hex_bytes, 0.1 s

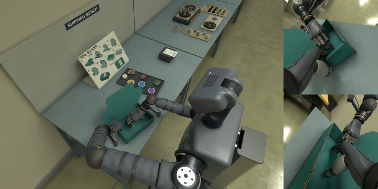R -54 1130 671, -21 97 9, -75 -10 -66, 88, tips 15 -4 125, 21 99 125, 4 99 125, -12 100 122, -27 98 105. L -172 1117 593, -13 97 19, -72 4 -70, 5, tips 15 -40 122, 21 -60 125, 4 -61 124, -12 -63 121, -27 -64 109. Base. Camera 1152, -1 77 63, 100 1 0

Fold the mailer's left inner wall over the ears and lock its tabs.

7DD7FF7488227D38383198008008008008008008008008008008008008008008008008018097E0869823FFF8027F17FC80380D80480081A800800800800800800800800800800
